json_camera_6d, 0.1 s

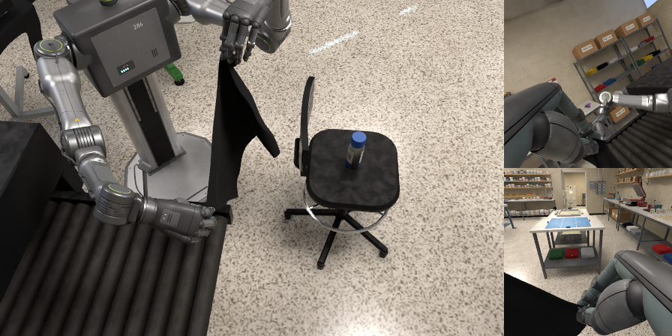R -114 114 1039, 40 7 91, 85 33 -40, 0, tips 18 46 149, 25 60 149, 5 60 150, -15 57 145, -33 60 130. L -62 -283 998, -30 82 48, 38 -36 85, 0, tips 16 -47 149, 25 -60 150, 5 -58 150, -15 -57 145, -33 -60 130. Camera 2145, -7 -57 -82
{"right": {"position": [-0.114, 0.114, 1.039], "rotation": [0.326, -0.942, -0.075, 0.855, 0.328, -0.403], "gripper": 0.000, "thumb": [0.018, 0.046, 0.149], "index": [0.025, 0.060, 0.149], "middle": [0.005, 0.060, 0.150], "ring": [-0.015, 0.057, 0.145], "little": [-0.033, 0.060, 0.130]}, "left": {"position": [-0.062, -0.283, 0.998], "rotation": [-0.874, -0.442, 0.205, 0.382, -0.361, 0.851], "gripper": 0.000, "thumb": [0.016, -0.047, 0.149], "index": [0.025, -0.060, 0.150], "middle": [0.005, -0.058, 0.150], "ring": [-0.015, -0.057, 0.145], "little": [-0.033, -0.060, 0.130]}}

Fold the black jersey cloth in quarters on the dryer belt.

{"right": {"position": [-0.113, 0.152, 1.007], "rotation": [0.424, -0.905, 0.034, 0.795, 0.354, -0.493], "gripper": 0.000, "thumb": [0.020, 0.064, 0.142], "index": [0.024, 0.050, 0.145], "middle": [0.005, 0.055, 0.147], "ring": [-0.015, 0.057, 0.145], "little": [-0.033, 0.060, 0.130]}, "left": {"position": [-0.063, -0.254, 1.021], "rotation": [-0.924, -0.354, 0.146, 0.295, -0.414, 0.861], "gripper": 0.000, "thumb": [0.019, -0.066, 0.143], "index": [0.024, -0.051, 0.146], "middle": [0.005, -0.052, 0.147], "ring": [-0.015, -0.057, 0.145], "little": [-0.032, -0.060, 0.130]}}
